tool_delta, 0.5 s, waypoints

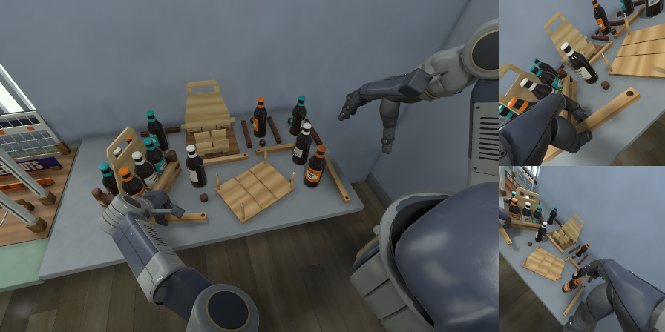R 234 324 385, 0 100 0, -47 0 88, 96, tips 15 -12 123, 21 106 124, 4 106 125, -13 107 122, -28 104 102. L -251 648 369, 0 100 0, 4 0 -100, 13, tips 17 -30 125, 23 -58 126, 10 -58 124, -10 -42 56, -22 -42 51. Base. Head -28 48. Camera 748, 0 75 66, 100 0 0

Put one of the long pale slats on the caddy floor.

R500500498500500500500 L510512492500500488487t507459481i497520491m495519489r500500501l500500500
